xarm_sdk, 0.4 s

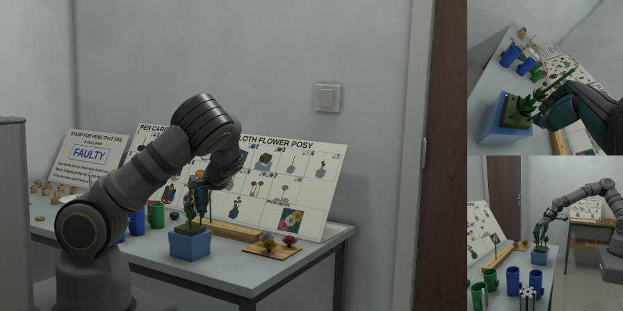R 494 123 122, 12 21 -97, 49 84 24, 10, tips 13 24 104, 14 48 105, 3 46 105. Base. Camera -529 -756 491, 79 59 -16, 61 -80 2
arm.set_servo_cartesian([494.0, 122.7, 122.3, 166.0, 0.0, 149.9])
arm.set_gripper_position(107)
arm.move_thumb(12.6, 24.2, 104.2)
arm.move_index(13.6, 47.9, 105.4)
arm.move_middle(3.0, 46.1, 105.1)
base.move(0.0, 0.0, 0.0)

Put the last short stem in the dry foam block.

arm.set_servo_cartesian([495.9, 123.8, 139.0, 166.0, 0.0, 149.9])
arm.set_gripper_position(114)
arm.move_thumb(11.8, 23.0, 104.2)
arm.move_index(13.4, 47.5, 105.5)
arm.move_middle(3.1, 45.7, 105.0)
base.move(0.0, -0.1, 0.0)
